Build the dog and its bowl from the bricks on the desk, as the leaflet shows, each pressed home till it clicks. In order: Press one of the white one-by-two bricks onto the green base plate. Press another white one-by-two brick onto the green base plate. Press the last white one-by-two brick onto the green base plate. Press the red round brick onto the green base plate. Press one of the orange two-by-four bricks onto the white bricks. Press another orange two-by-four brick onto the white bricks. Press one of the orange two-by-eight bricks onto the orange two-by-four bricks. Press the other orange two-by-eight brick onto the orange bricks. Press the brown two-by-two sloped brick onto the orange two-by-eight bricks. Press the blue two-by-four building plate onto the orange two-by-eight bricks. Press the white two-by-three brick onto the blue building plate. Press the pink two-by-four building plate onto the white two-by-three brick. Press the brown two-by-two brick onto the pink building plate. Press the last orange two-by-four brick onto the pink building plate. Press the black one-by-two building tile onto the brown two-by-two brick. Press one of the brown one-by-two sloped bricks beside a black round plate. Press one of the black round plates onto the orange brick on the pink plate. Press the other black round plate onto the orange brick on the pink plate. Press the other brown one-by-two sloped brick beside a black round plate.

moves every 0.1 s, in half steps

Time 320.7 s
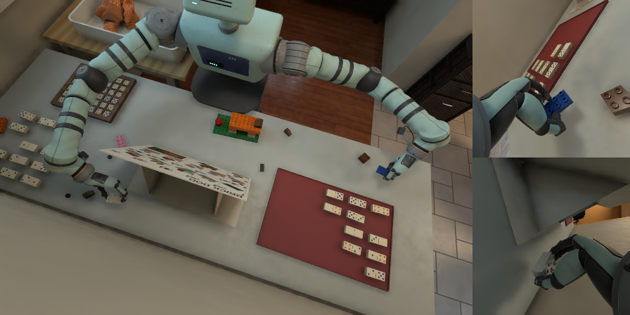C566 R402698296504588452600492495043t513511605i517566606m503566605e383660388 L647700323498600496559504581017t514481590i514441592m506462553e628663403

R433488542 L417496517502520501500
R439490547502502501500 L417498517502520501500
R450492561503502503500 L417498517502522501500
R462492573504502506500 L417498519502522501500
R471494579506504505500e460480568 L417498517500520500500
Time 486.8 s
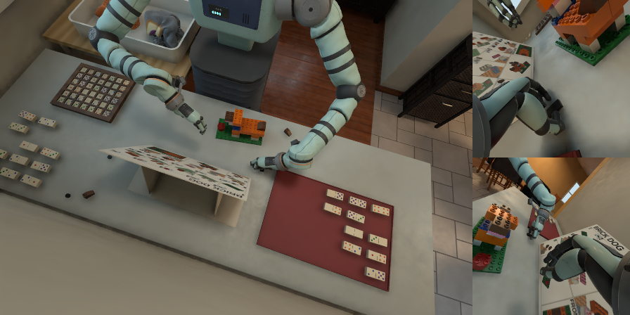C566 R473680354526596490572474435008t513529605i517549606m503549605e390650421 L532713330496600500600504491015t514480590i514441591m505463563e601654380

L500498500
L498500499
L498500499
hold
L499500502
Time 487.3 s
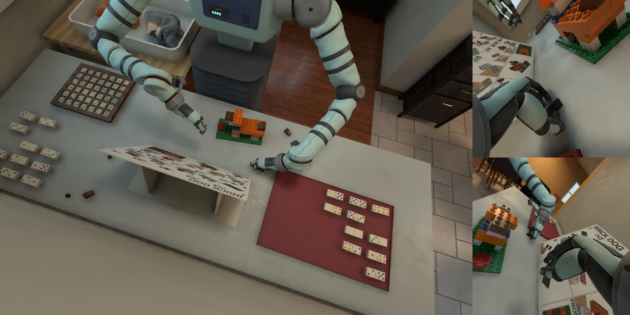C566 R473680354526596490572474435008t513529605i517549606m503549605e390650421 L532713329496600500600504491015t514480590i514441591m505463563e601654379

hold
L499500502
L499496502
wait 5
Lt500496500i500504500
Lt500495500
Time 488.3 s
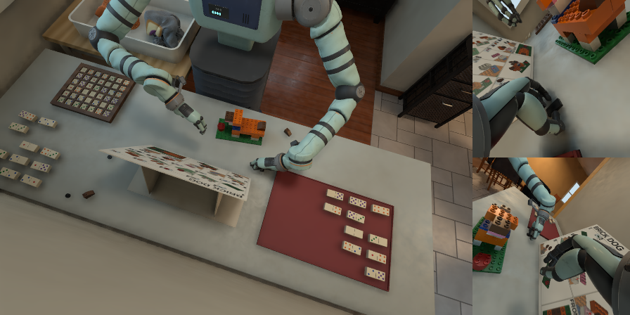C566 R473680354526596490572474435008t513529605i517549606m503549605e390650421 L532714329496600500600504491014t514479590i514442591m505463563e601654379

Li500505500
Li501505500
Li501505500
Lt500499500i500505500
Lt500498500i500505500
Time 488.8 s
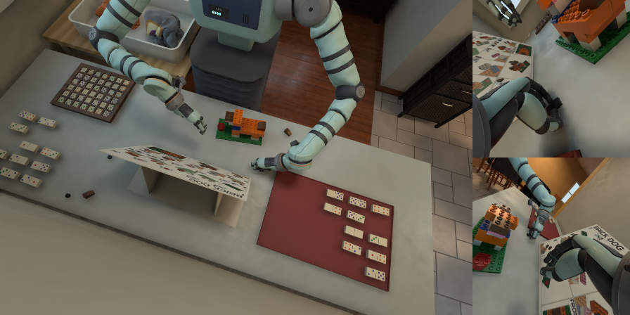C566 R473680354526596490572474435008t513529605i517549606m503549605e390650421 L532714329496600500600504491006t514475590i515449592m505463563e601654379

L502498501t500500499i500501499
L502500501t501498498i501502498m500500498
L499500502m500500497
L499500502t501496499i501504499
Lm500500497
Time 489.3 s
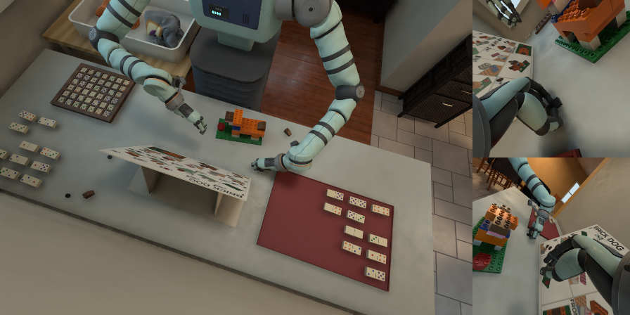C566 R473680354526596490572474435008t513529605i517549606m503549605e390650421 L532714329496600500600504491005t515474589i516450591m505463560e600654379

hold
Lm500500497
Li500503499
hold
Lt500497499m500500498
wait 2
L499494502
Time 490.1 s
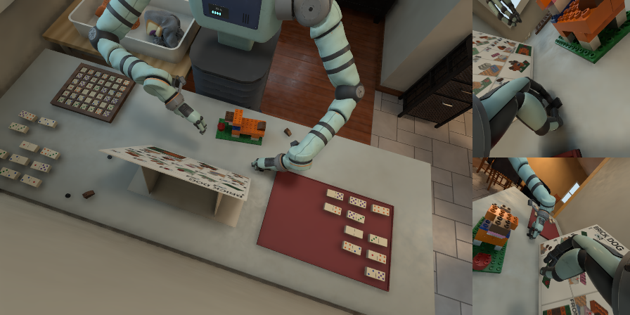C566 R473680354526596490572474435008t513529605i517549606m503549605e390650421 L532714329496600500600504491005t515474590i515450591m505463555e600654379

L499490502
L499484502t500496499i500504498m500499499
L499480502
L499484502
hold
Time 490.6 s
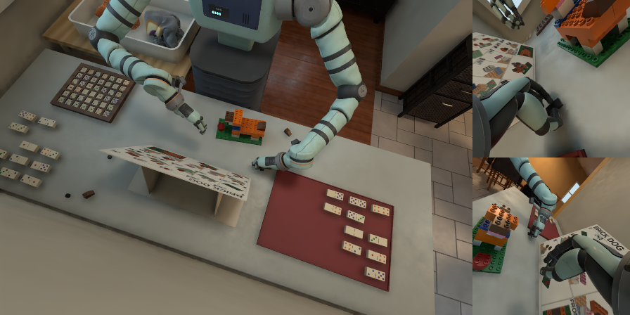C566 R473680354526596490572474435008t513529605i517549606m503549605e390650421 L532711329496600500600504491005t514474590i515450591m505462554e601653379

hold
hold
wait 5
L497486507
L489472515
L478452525
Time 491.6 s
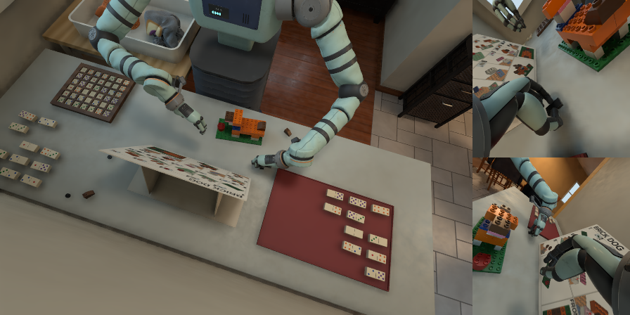C566 R473680354526596490572474435008t513529605i517549606m503549605e390650421 L531708331497600500600503491005t514474590i515450591m505462554e603652379

L470434532
L462426540
L456426548502502501500
L450436556503504499500
L443446566505504498500
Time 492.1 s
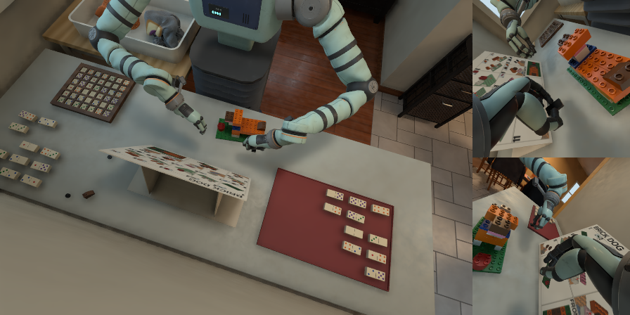C566 R473680354526596490572474435008t513529605i517549606m503549605e390650421 L520690342497600500599503490005t514474590i515450591m505462554e605645376

L442450570508504497500
L442452568508504497500e469500471
L441454567506504496500
L442460568506504496500
L447482568505504498500
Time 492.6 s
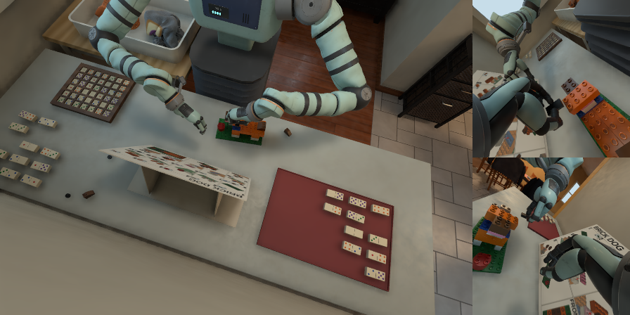C566 R473680354526596490572474435008t513529605i517549606m503549605e390650421 L504678361501600506599499487005t514474590i515450591m505462554e597644367

L455504565
L469512549
L481512531
L493506516
hold
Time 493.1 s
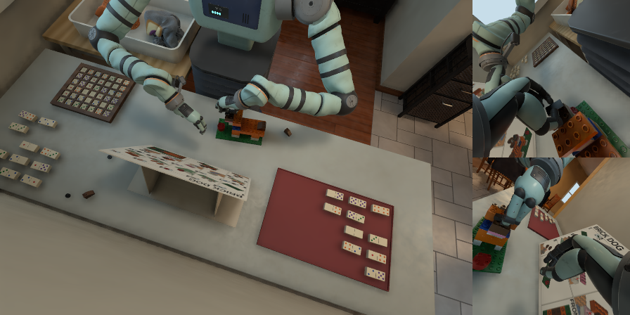C566 R473680354526596490572474435008t513529605i517549606m503549605e390650421 L496681372502600507599499486005t514474590i515451591m505462554e590650366

hold
hold
hold
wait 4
L501500498512498497500e495502498
L501504494526498492500
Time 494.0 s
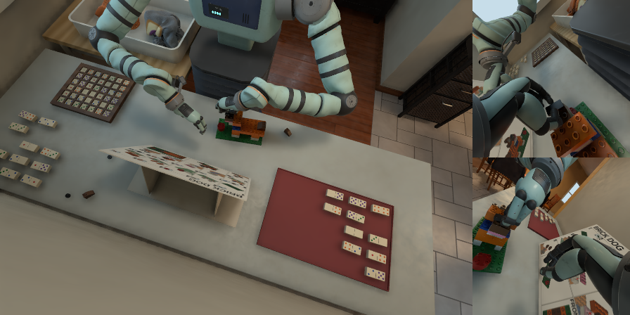C566 R473680354526596490572474435008t513529605i517549606m503549605e390650421 L497681372503599514599499487005t514474590i515451591m505462554e590650366

L501504494527498493500
L499502497525498494500
L500502500
L499502502
L501502503500498500500
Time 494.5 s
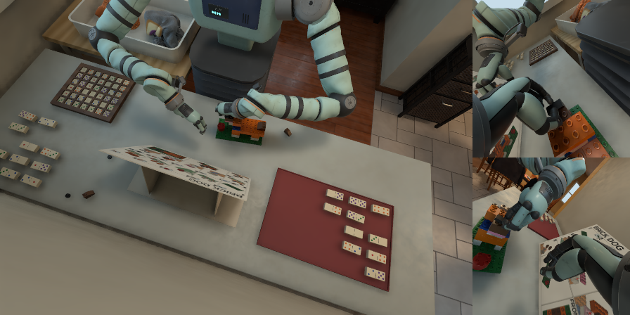C566 R473680354526596490572474435008t513529605i517549606m503549605e390650421 L497682371507596528599497487004t514473590i515451591m505462554e588649364

L501502503
L501502503500500500500
hold
hold
L499502502
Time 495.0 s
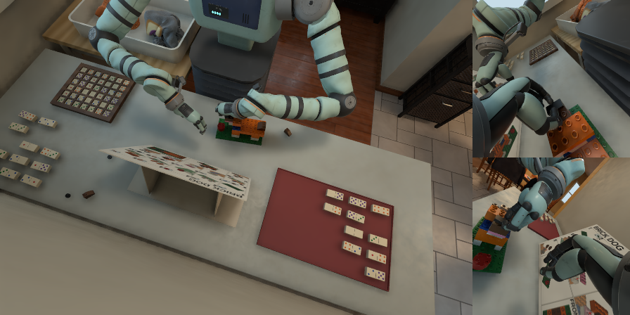C566 R473680354526596490572474435008t513529605i517549606m503549605e390650421 L497683372507596528599497488004t514473590i515451591m505462554e588649364

hold
hold
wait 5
L501500503497498501500
L503498503496496505500
L503498503492494507500
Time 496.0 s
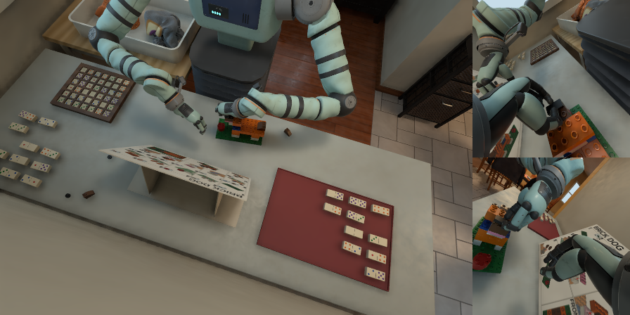C566 R473680354526596490572474435008t513529605i517549606m503549605e390650421 L497683372505596527599498489004t514473590i515451591m505462554e589650365

L503498503490492508500
L503500503493494506500
L501500503497498501500i501503499
Li500502500
Lt500499500i500502500
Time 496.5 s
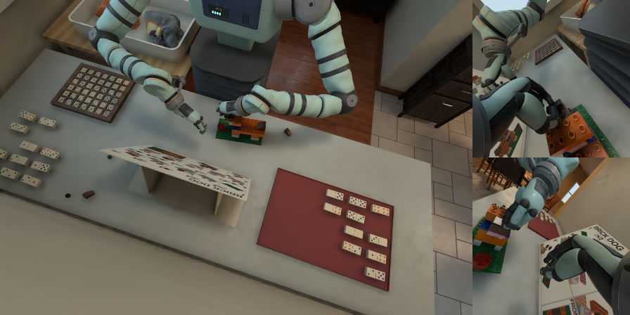C566 R473680354526596490572474435008t513529605i517549606m503549605e390650421 L497683372501598522600501493000t515470589i516454590m505462554e591651368

Lt500498500i500502500
Li500502500
Lt500498500i500502500
Lt500498500i500502500
Li500502500
Lm500500501
Lm500501502
hold
